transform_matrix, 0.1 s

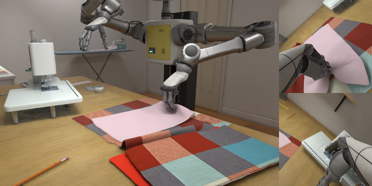R 619 79 270, 0 0 -100, 100 0 0, 104, tips 9 -10 133, 25 112 135, 7 113 135, -11 113 131. L 478 443 38, -9 1 -100, -99 9 9, 0, tips 17 -44 135, 26 -56 136, 7 -54 136, -11 -51 132. Camera 1134 1018 324, -62 -74 -26, -77 64 0
right matrix: 0.000 1.000 -0.003 0.619 1.000 0.000 -0.002 0.079 -0.002 -0.003 -1.000 0.270; gripper: 0.104; thumb: 0.009 -0.010 0.133; index: 0.025 0.112 0.135; middle: 0.007 0.113 0.135; ring: -0.011 0.113 0.131
left matrix: -0.090 -0.992 -0.092 0.478 -0.996 0.090 0.007 0.443 0.001 0.092 -0.996 0.038; gripper: 0.000; thumb: 0.017 -0.044 0.135; index: 0.026 -0.056 0.136; middle: 0.007 -0.054 0.136; ring: -0.011 -0.051 0.132

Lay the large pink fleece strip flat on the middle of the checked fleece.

right matrix: 0.000 1.000 -0.001 0.619 1.000 0.000 -0.001 0.078 -0.001 -0.001 -1.000 0.270
left matrix: -0.090 -0.994 -0.069 0.475 -0.996 0.090 0.008 0.443 -0.002 0.069 -0.998 0.028; thumb: 0.024 -0.089 0.108; index: 0.018 -0.029 0.122; middle: 0.005 -0.040 0.128; ring: -0.011 -0.052 0.132
